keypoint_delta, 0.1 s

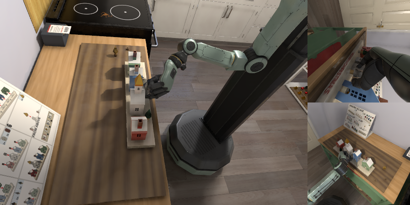R 63 614 551, -79 61 -6, 11 4 -99, 26, tips 19 24 148, 20 87 150, 8 51 85, -13 50 74. Base. Camera 695, 12 78 61, 99 -15 0

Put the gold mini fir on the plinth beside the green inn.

R500500500500499504500500496t500501500i500500500m500501504r500499504 B500500500
